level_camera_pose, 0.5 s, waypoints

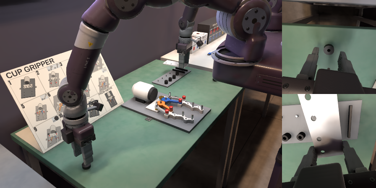R 224 498 1278, 0 100 1, 51 0 86, 57. L -190 516 578, 1 100 0, -70 0 71, 44. Base. Camera 571, -1 47 88, 100 2 0
R556624569500600501551500586057 L453629394501600500430500571044 B500500500

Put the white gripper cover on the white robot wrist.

R544618540500600500497500600047 L452629394501600500430500571044
